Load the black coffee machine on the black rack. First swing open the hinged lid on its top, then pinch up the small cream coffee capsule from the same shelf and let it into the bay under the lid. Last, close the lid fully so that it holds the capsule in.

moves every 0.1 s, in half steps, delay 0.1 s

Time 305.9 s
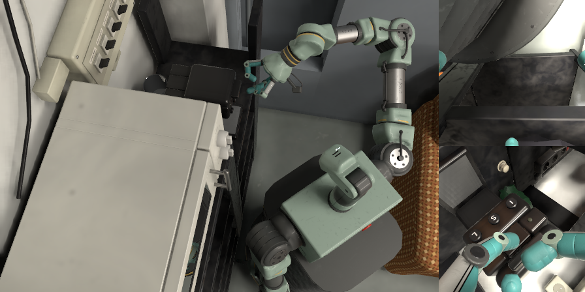C570 R504784394428562469443422476010t500500647i516509609m483509608e612767426 L509999276492599509525511404142t500582647i571459647m429459647e524878250

R476502510495506514500
R469502509495506514500
R467500508496504512500
R468498506496504509500
R479498502498502506500
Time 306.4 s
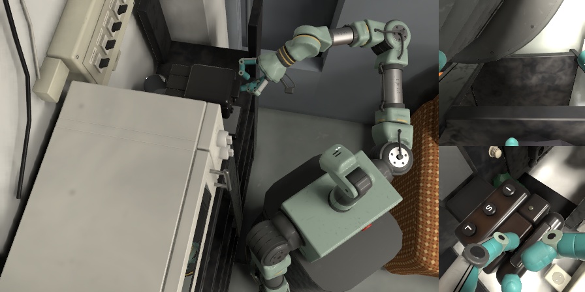C570 R498785397422554469449416481010t500500647i516509609m483509608e610772427 L509999276492599509525510404142t500582647i571459647m429459647e524878250

R490496500
hold
hold
hold
hold
R500494497
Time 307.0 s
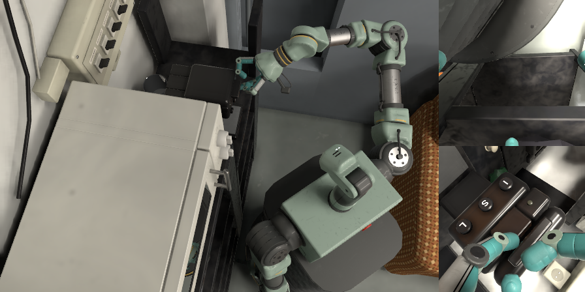C570 R496785397421553470451415482010t500500647i516509609m483509608e608773428 L509999276492599509525511404142t500582647i571459647m429459647e524878250

R501490498
R501484498
R502482497
R502482497
R502482497
